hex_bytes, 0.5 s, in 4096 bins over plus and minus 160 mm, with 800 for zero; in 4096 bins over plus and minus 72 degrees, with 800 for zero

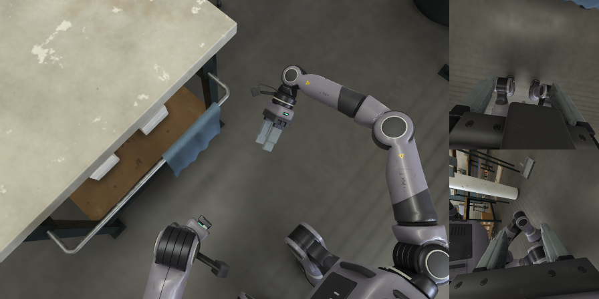R 119 859 235, -38 46 -80, -21 80 56, 56. L -81 730 -40, 0 100 0, 67 0 74, 94. Camera 1521, 0 97 24, 100 0 0

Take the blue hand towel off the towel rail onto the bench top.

8A6A5E7F894E982C83883800800800800800800000
